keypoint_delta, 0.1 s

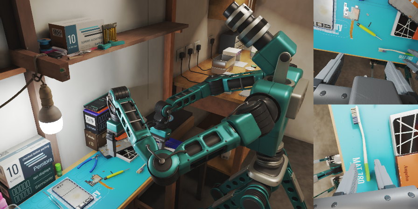R 7 735 939, -15 97 -21, -82 0 57, 38. L -120 593 793, 0 100 0, 57 0 82, 94. Camera 897, 1 46 89, 100 -2 0

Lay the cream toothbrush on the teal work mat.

R503479504508500495494500505 L500500500
